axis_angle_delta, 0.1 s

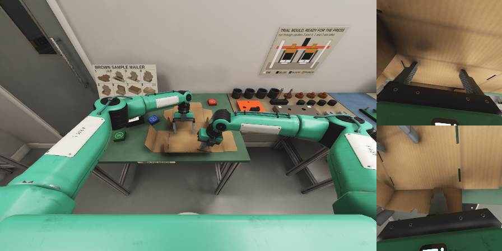R 489 -73 50, -1 31 -95, 1 -95 -31, 0. L 618 26 18, -49 0 -87, -1 -100 0, 100. Base. Head 0 48. Camera 133 -1 616, 67 0 -74, 0 -100 0

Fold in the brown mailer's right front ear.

right position: -0.1 0.0 -0.1; rotation: 0.44 0.69 0.58 0.1
left position: -0.5 0.0 -1.2; rotation: -0.18 0.98 0.04 0.4; gripper: 10.0
base: 0.0 0.0 0.0
